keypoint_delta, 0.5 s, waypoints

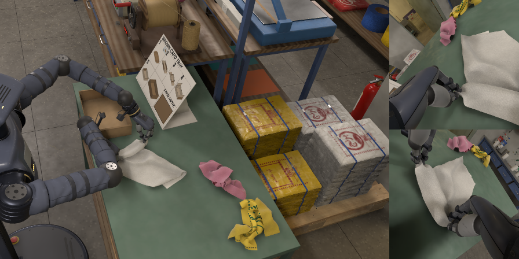R -220 1414 1141, -2 100 1, 93 2 -36, 0, tips 15 38 126, 24 52 126, 6 52 126, -10 40 65, -21 39 58. L -84 1391 1264, -2 100 -9, -97 0 24, 0, tips 14 -44 123, 25 -52 126, 5 -44 122, -10 -43 56, -22 -42 51. Base. Camera 2270, 8 72 69, 99 -11 0

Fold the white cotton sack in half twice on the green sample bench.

R525464474493499496495501504t502528488i496489495m498487493r500500494l500500495 L502500500499500501499500501t504480491i495514495m500505497r500500500l501501501
